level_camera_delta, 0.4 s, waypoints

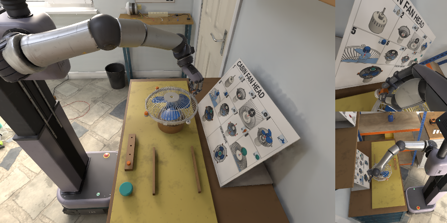R 118 474 622, 0 100 0, 67 0 -74, 6, tips 13 28 105, 20 47 106, 5 47 105, -8 35 48. Base. Camera 630, 1 69 72, 100 -1 0

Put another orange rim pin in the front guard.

R500504500500500500494t500508498i499497499m500495498r500500500
